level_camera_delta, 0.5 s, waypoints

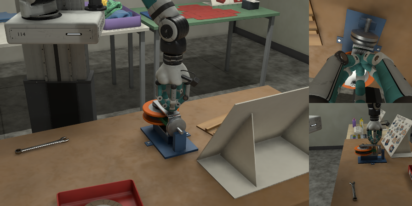R 58 529 1036, 0 100 0, -96 0 27, 4, tips 0 -9 145, 8 -2 145, 5 9 145, -7 8 145, -9 -2 145. Camera 664, 0 45 89, 100 -1 0

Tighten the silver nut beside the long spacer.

R500503500500500500522t500488501i511495501m507508502r495508502l488495501
